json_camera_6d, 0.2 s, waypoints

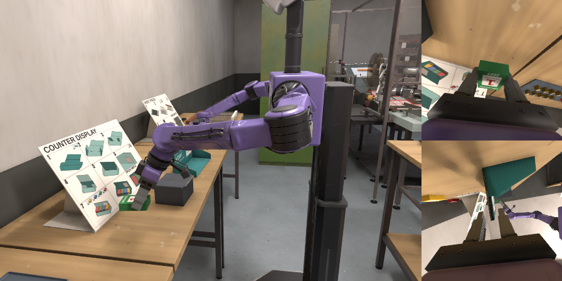R -98 -18 1504, -24 55 -80, 96 5 -26, 30. L -211 177 846, -44 86 24, -1 26 -96, 55. Base. Camera 1374, -3 -96 -27
{"right": {"position": [-0.098, -0.018, 1.504], "rotation": [0.108, 0.834, 0.541, 0.964, 0.045, -0.261], "gripper": 0.030}, "left": {"position": [-0.211, 0.177, 0.846], "rotation": [0.896, 0.430, 0.107, -0.011, 0.262, -0.965], "gripper": 0.055}, "base": [0.000, 0.000, 0.000]}

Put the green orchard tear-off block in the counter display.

{"right": {"position": [-0.098, -0.018, 1.504], "rotation": [0.108, 0.834, 0.541, 0.964, 0.045, -0.262], "gripper": 0.030}, "left": {"position": [-0.183, 0.142, 0.905], "rotation": [0.899, 0.429, 0.086, -0.036, 0.268, -0.963], "gripper": 0.049}, "base": [0.000, 0.000, 0.000]}
